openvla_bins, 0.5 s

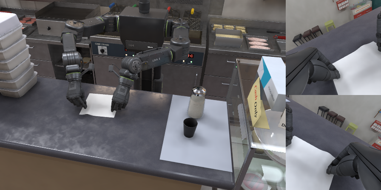R -248 47 1063, 30 79 54, -13 60 -79, 0, tips 13 35 106, 14 43 105, 6 38 52, -9 36 47, -18 35 43. L -125 59 1047, -31 74 60, 13 -59 79, 0, tips 13 -36 105, 14 -43 106, 5 -37 53, -9 -36 47, -18 -35 43. Camera 1900, 1 -80 -60

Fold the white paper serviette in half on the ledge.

128 126 121 130 128 127 0 128 128 128 128 128 128 128 128 128 128 128 128 128 128 128 126 126 123 131 128 128 0 128 128 128 128 128 128 128 128 128 128 128 128 128 128 128
